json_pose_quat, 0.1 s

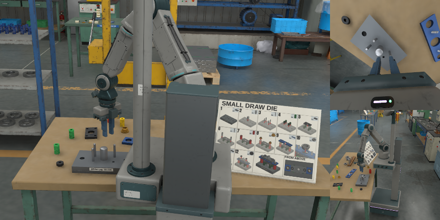R 279 366 148, 0 0 -100, 84 -54 0, 24. Base. Camera -1068 -55 809, 92 13 -37, 15 -99 3
{"arm": {"position": [0.279, 0.366, 0.148], "rotation": [0.000, -0.876, -0.482, -0.002], "gripper": 0.024}, "base": [0.000, 0.000, 0.000]}

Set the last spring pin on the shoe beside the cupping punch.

{"arm": {"position": [0.319, 0.313, 0.150], "rotation": [0.000, -0.908, -0.419, -0.002], "gripper": 0.026}}
